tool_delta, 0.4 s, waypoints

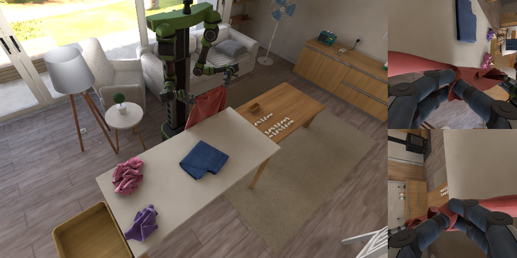R 57 1075 1252, 86 51 1, -47 81 -34, 0, tips 0 -3 145, 12 3 146, -12 5 147. L 325 1082 1488, -34 54 -77, -44 -81 -38, 0, tips 0 7 146, 12 -5 146, -12 -5 148. Base. Camera 2140, 4 75 66, 100 -5 0

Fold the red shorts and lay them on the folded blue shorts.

R528518535494499500501t500532477i500474484m500473484 L532488523505499502500t500466477i500526485m500529483 B500500500
